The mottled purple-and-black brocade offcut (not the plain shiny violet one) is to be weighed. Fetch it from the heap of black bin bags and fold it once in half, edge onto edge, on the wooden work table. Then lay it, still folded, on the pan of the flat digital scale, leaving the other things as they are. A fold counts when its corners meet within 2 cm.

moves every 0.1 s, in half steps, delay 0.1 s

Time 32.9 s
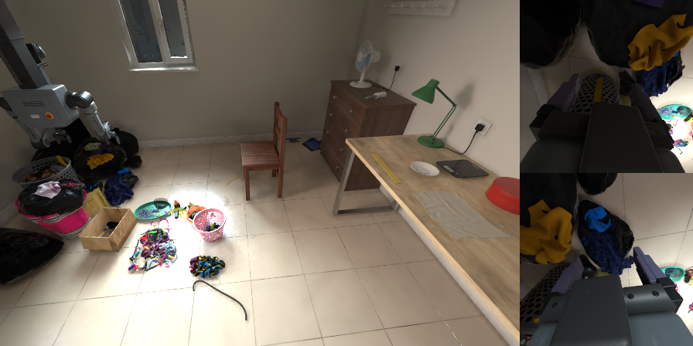C537 R117788762500600500599500511094e160721684 L014771738500600500599500511094e047724653

hold
B500500498
B501501492
B502503484
B502504475
B503505467
B504505460
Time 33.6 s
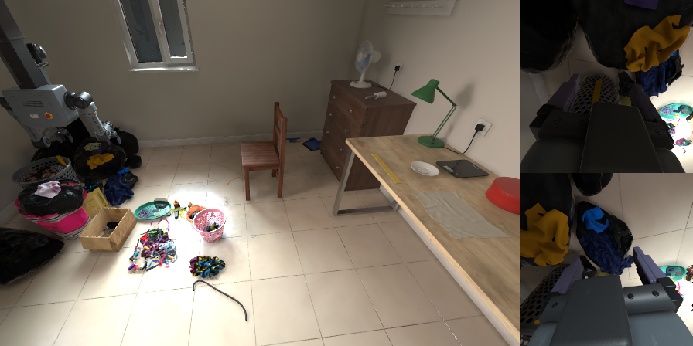C537 R122788762500600500600500505094e161721681 L018771744500600500600500505094e046724659

B504506453
B505507446
B506509440
B506509435
B506510431
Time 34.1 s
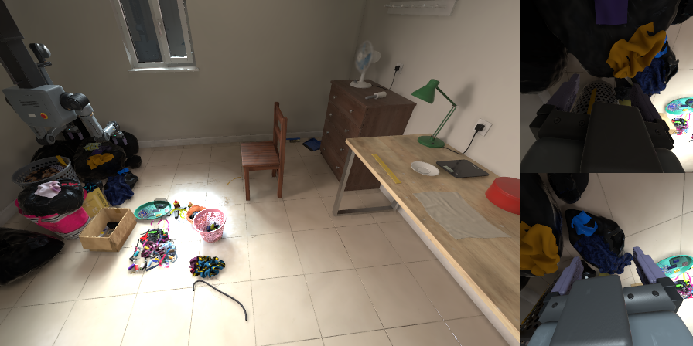C537 R141788760500600500599500485094e163721672 L036771763500600500599500485094e046724675

B507510427
B507511423
B508511421
B508511420
B508511419
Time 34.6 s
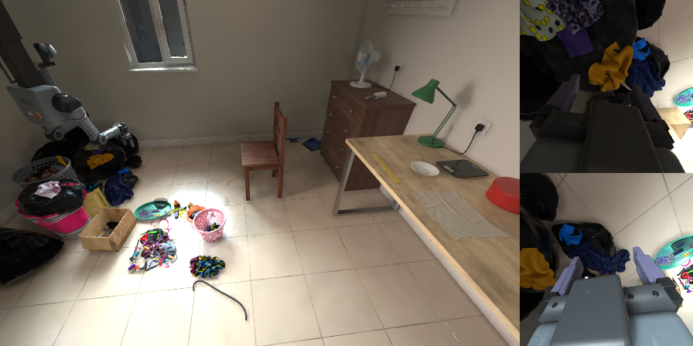C537 R167788750500600500590500457094e162721659 L066771783500600500590500457094e051724697

B508511419
B508511420
B507511422
B507510424
B507510428
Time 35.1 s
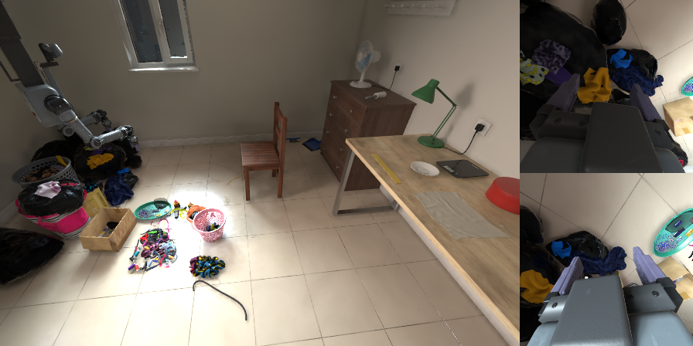C537 R189788732500600500573500432094e157721647 L104771794500600500573500432094e063724717

B507509433
B506509437
B505508442
B504507448
B504506456
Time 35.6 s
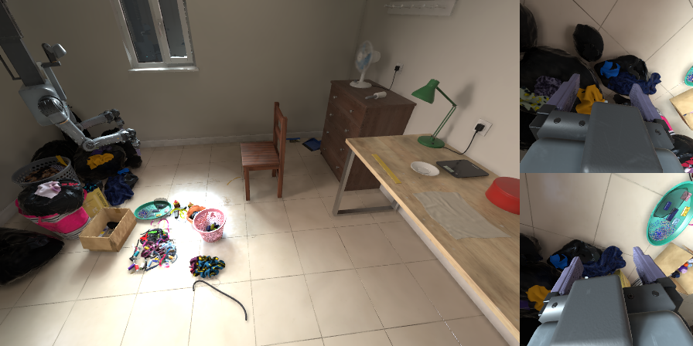C537 R203788714500600500554500416094e151721639 L136771795500600500554500416094e076724729

B504505463
B503504470
B502503478
B501502486
hold
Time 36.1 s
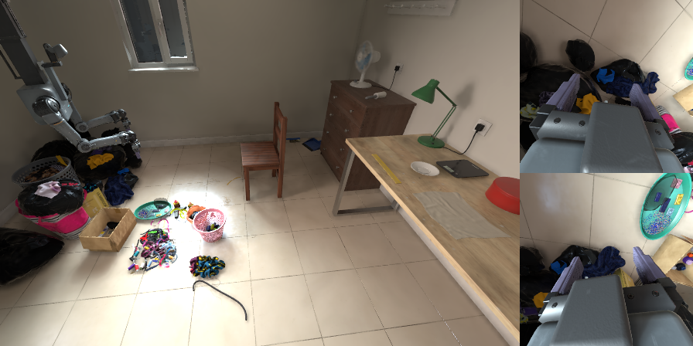C537 R208788703500600500544500410094e148721636 L151771792500600500544500410094e082724733

hold
hold
hold
hold
R508484482503500494500 L479506507500490500460
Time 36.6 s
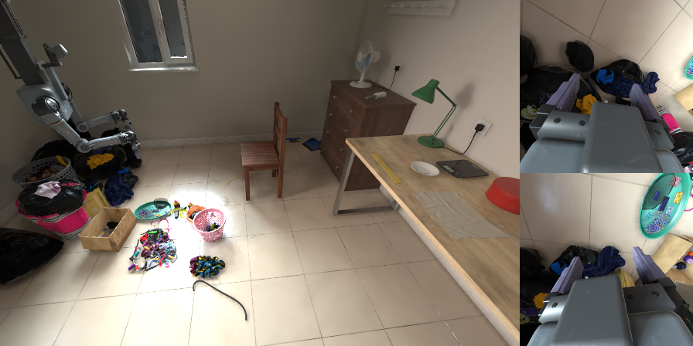C537 R208788703500600500543500410094e148721636 L151771792500600500543500410094e082724733

R516466463507500484500 L455510514500480500460
R521452443509500479500 L434516516500472500460
R527442433511500475500 L419520520500466500500
R532436430515500473500 L417522523500464500500
R533434431514500472500 L419520527500464500500
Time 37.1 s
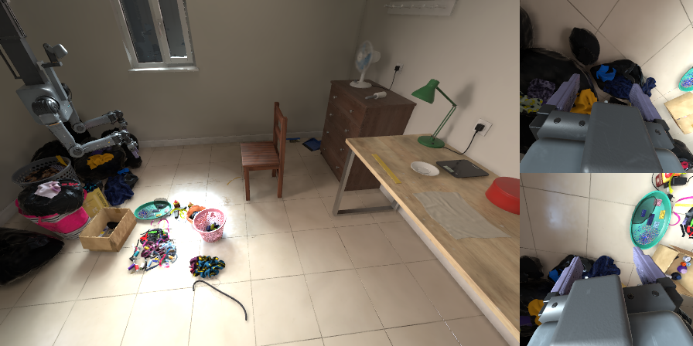C537 R214774688520597510543501410094e140723618 L133775797501600500566499425092e076724727

R532434434512500473500 L419518527501462502460
R532434434512500473500 L419518527501462502460
R533434431512500473500 L417520528501464502500
R531436432512500473500 L418520525500464500500
R525444443512500477500 L418520525500464500500
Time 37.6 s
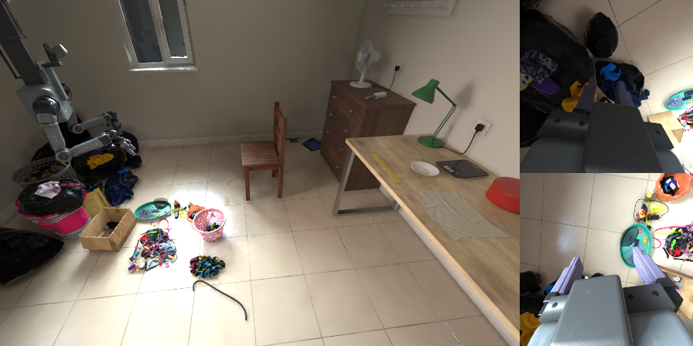C537 R223756669544587521543500410094e129722602 L110780804500600500588499453037e074723722

R520456457508500482500 L419520527501462502500
R511478478504500491500 L418518529501462502500
L419520527501464502500
R503500501 L422522525500464500500
L422526525500464500500
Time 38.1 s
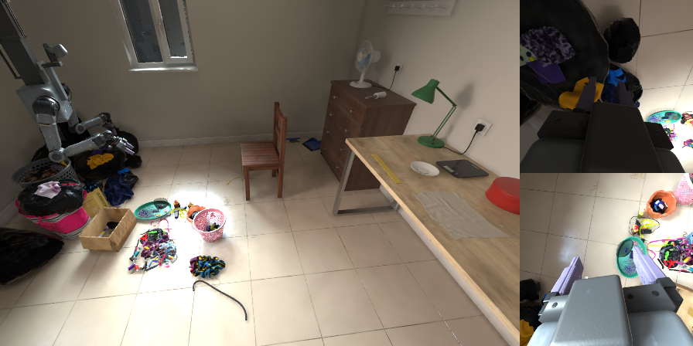C537 R226750663551582525544500410094e122722604 L088786812500600500599499487037e078723722

L422534525501464502500
L421540523501462502500
L424546524501462502500
R500500500 L427550525501464502500
L428556524500464500500
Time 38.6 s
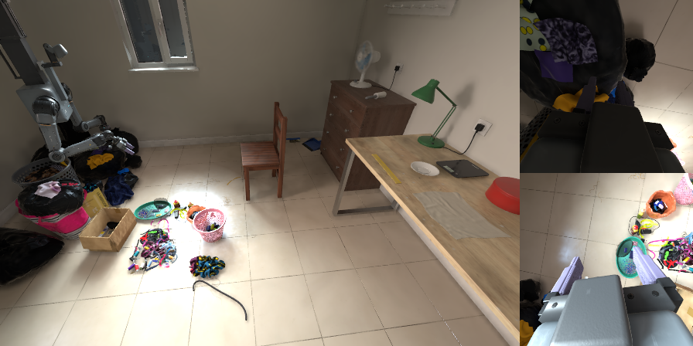C537 R226750663551582525544500410094e122722603 L066798818500600500597500523037e082724732

L432558522500464500500
L442550519501470502500
L455538514501478502500
L476520506501488502500
hold
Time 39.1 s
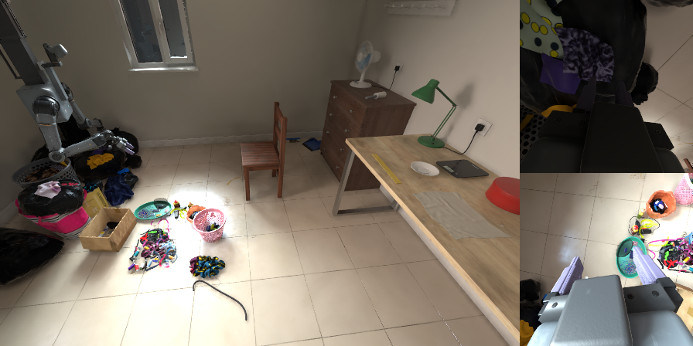C537 R226750663551582525544500410094e122722603 L052810823500600500589500546037e082723744

L502500499
L502500499500500500500
L500502500
R498510501e506508485 L498510501e501510502
R500522500e506520485 L498522501e500522500
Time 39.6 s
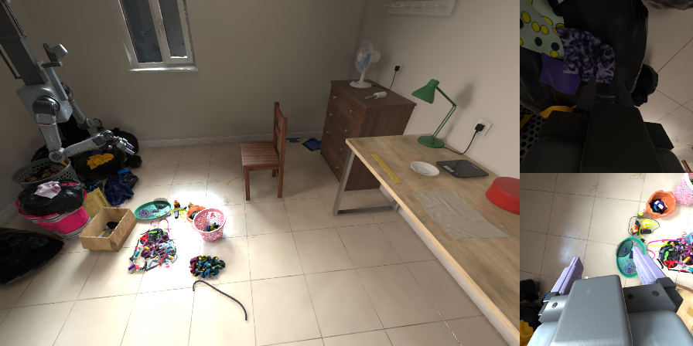C537 R226751663551582525543500410094e123722602 L052811823500600500589500546037e082723744

R502528499e501530497 L502528499e500530500
R500520500e497524502 L502520499e502524499
Re497510499 Le502510499
Re497500499 L499500503
Re499498498
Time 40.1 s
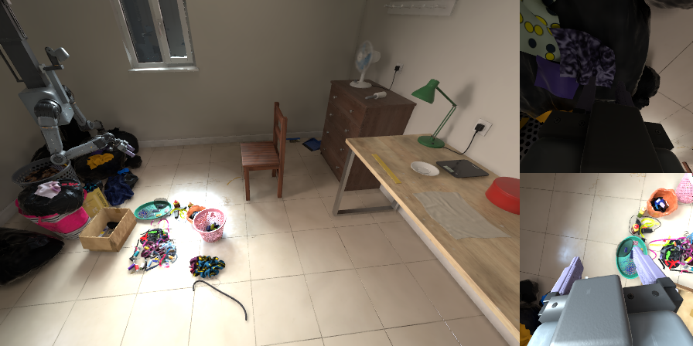C537 R226755663551582525544500410094e123727602 L053815823500600500589500546037e082728744

Re499500498
Re499500498
Re497500499
Re497502499
L502506499498500501500
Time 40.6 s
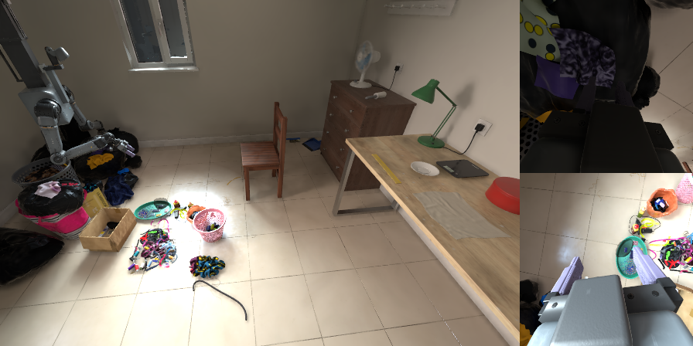C537 R226755663551582525544500410094e123726602 L053815823500600500589500546037e082728744

L506522494498500505500
L509534491496500509500
L508542489495500507500
L504542495498500505500
L502538499
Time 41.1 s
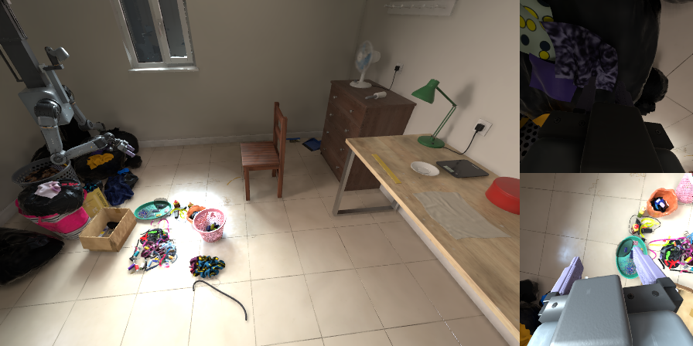C537 R226755663551582525544500410094e123727602 L054824821494600497589507546037e081727747

L500532500
L500526500
L502518499
hold
hold
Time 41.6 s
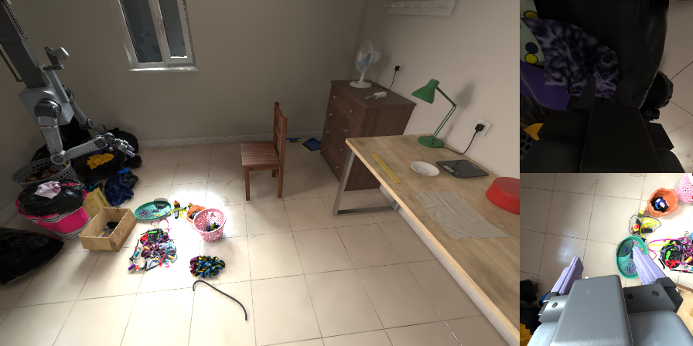C537 R226755663551582525544500410094e123727602 L055830821494600497589507546037e080726751

hold
L497504499
L497508502
L497510504
L499510503
L500510500
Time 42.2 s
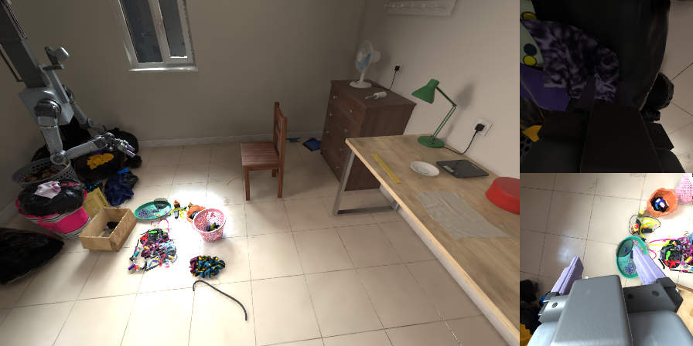C537 R226755663551582525544500410094e123727602 L054832821494600497589507546037e079726753

L500510500500498500500
L500512500
L500512500
L500510500
L500510500
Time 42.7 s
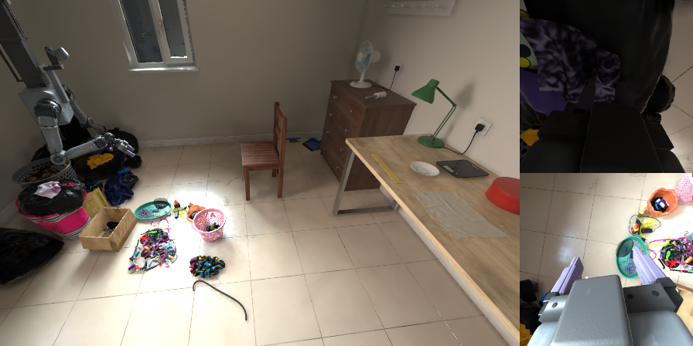C537 R226755663551582525544500410094e123727602 L054835821494600497588507547037e079725755

L500510500
L502500499
hold
hold
hold
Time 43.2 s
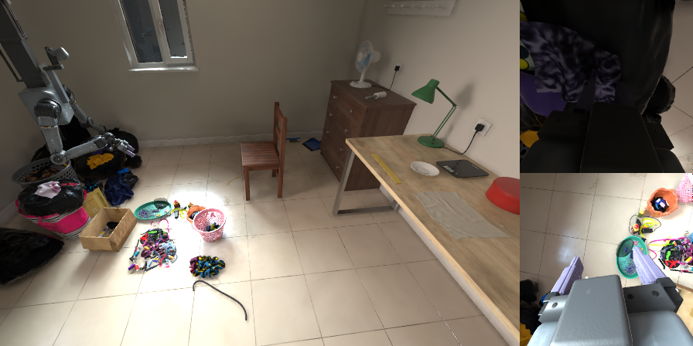C537 R226755663551582525544500410094e123727602 L054836821494600497588507547037e078725756

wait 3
L499502498
L499506498
L499508498
L499508498500500500490
L501506497499502498490
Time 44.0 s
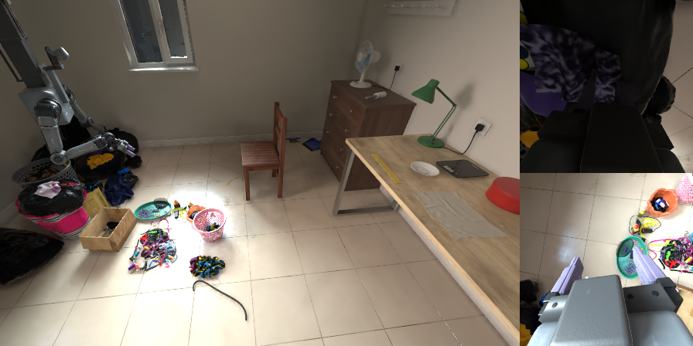C537 R226755663551582525544500410094e123726602 L054836822493600497588507547037e078725756

L501506497499502498490
hold
L501504497502500499500
L501504497502500499490
L501506497500500500490
